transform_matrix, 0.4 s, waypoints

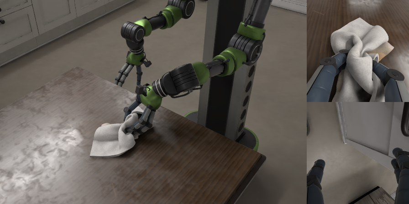R 389 -222 783, 46 0 -89, 89 0 46, 126, tips 0 -75 146, 12 74 147, -12 74 147. L 717 74 924, 78 -11 -61, -17 -98 -4, 11, tips 0 14 145, 12 -9 149, -12 -19 143. Camera 1341 666 1703, -62 -49 -62, -62 79 -1
right matrix: 0.001 0.887 0.462 0.389 1.000 0.000 -0.002 -0.222 -0.002 0.462 -0.887 0.783; gripper: 0.126; thumb: 0.000 -0.075 0.146; index: 0.012 0.074 0.147; middle: -0.012 0.074 0.147
left matrix: 0.599 -0.171 0.782 0.717 -0.135 -0.985 -0.112 0.074 0.789 -0.039 -0.613 0.924; gripper: 0.011; thumb: 0.000 0.014 0.145; index: 0.012 -0.009 0.149; middle: -0.012 -0.019 0.143

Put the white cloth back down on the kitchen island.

right matrix: 0.001 0.887 0.461 0.389 1.000 0.000 -0.004 -0.221 -0.004 0.461 -0.887 0.782
left matrix: 0.605 -0.170 0.778 0.711 -0.136 -0.985 -0.110 0.199 0.784 -0.039 -0.619 0.920; gripper: 0.000; thumb: 0.000 -0.010 0.133; index: 0.012 0.018 0.136; middle: -0.012 -0.017 0.143
